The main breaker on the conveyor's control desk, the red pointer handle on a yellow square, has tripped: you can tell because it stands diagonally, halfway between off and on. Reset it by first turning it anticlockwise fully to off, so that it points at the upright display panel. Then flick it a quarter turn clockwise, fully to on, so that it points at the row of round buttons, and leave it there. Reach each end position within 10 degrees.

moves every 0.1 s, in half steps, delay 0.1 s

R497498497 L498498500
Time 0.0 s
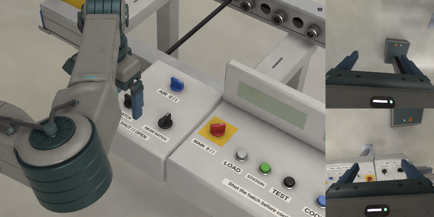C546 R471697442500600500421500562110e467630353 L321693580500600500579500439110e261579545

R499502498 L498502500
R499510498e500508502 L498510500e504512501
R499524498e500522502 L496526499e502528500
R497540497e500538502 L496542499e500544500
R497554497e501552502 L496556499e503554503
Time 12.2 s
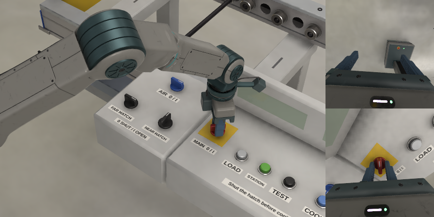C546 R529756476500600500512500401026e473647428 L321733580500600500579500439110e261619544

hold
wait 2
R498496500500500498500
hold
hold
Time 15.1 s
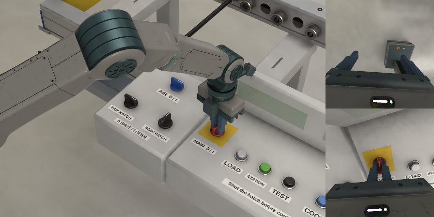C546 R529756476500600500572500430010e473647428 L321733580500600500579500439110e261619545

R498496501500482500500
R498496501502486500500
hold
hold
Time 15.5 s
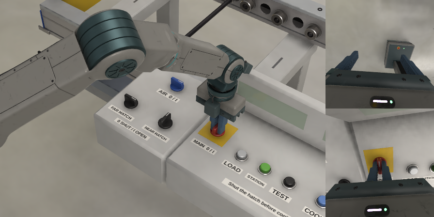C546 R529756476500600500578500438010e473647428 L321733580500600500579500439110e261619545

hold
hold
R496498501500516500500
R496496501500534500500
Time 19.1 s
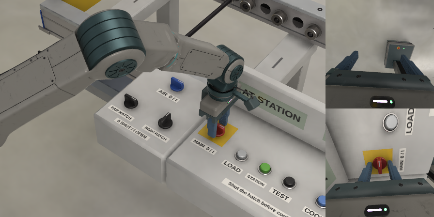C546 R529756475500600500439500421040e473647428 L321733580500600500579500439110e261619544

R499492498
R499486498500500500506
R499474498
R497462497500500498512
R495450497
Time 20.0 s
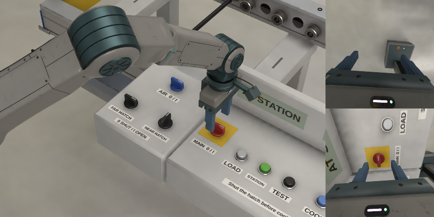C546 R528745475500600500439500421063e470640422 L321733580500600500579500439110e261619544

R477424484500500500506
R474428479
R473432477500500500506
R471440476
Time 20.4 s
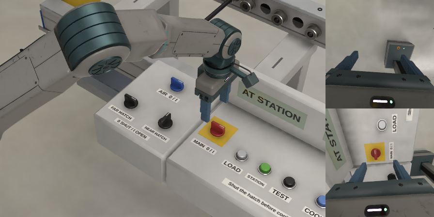C546 R525733472500600500439500421075e467634415 L321733580500600500579500439110e261619545

R473446477500500500505
R476458481
R481470485
R488482491
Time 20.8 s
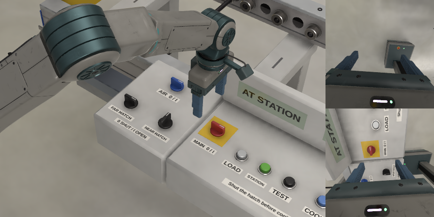C546 R521725469500600500439501421080e464630409 L321733580500600500579500439110e261619545

hold
hold
hold
hold
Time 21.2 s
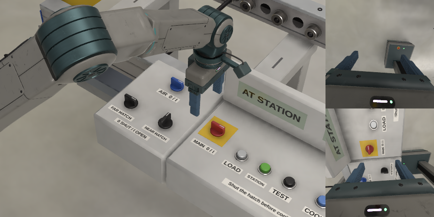C546 R520724468500600500439500421080e464630408 L321733580500600500579500439110e261619545

R497496497
hold
hold
hold
hold
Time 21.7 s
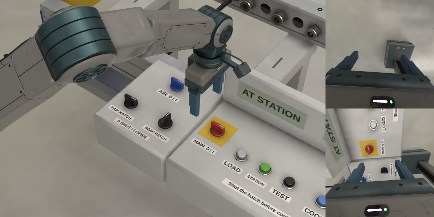C546 R520724468500600500439500421080e464630408 L321733580500600500579500439110e261619545

hold
hold
hold
hold
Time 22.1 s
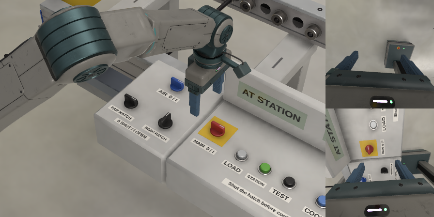C546 R520724468500600500439500421080e464630408 L321733580500600500579500439110e261619545

hold
hold
hold
hold
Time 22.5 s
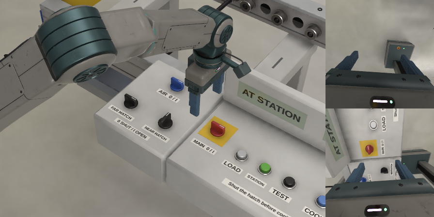C546 R520724468500600500439500421080e464630408 L321733580500600500579500439110e261619545

done
